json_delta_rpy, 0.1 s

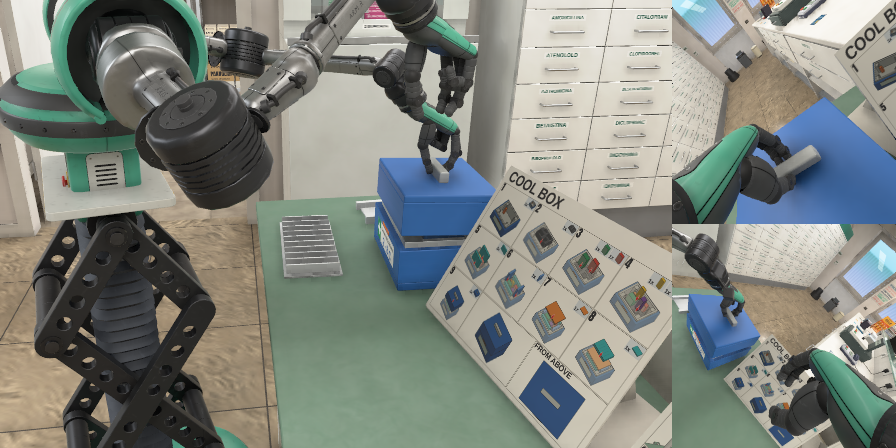R 401 -341 414, 0 0 -100, 98 20 0, 36, tips 15 21 124, 24 73 126, 6 72 125, -10 41 66, -22 39 60. L 603 -65 208, -3 -3 -100, -96 27 2, 14, tips 15 -33 124, 24 -61 126, 6 -62 125, -11 -43 56, -22 -42 51. Base. Camera -86 -1085 630, 38 83 -41, 91 -41 1

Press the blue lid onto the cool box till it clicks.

{"left": {"position": {"x": 0.7, "y": 0.1, "z": -3.2}, "grip": 0.00}}
